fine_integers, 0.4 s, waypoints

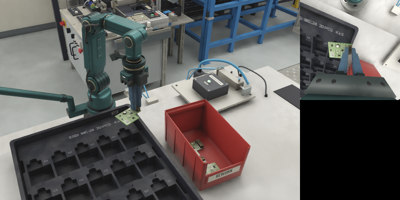R 205 56 114, 0 1 -100, -27 96 1, 10. Camera 893 -258 712, -70 37 -61, 47 88 0
20475,5630,11440,-4285,31115,99,1031

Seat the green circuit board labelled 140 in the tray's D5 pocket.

22252,2219,11338,-13438,28356,53,638
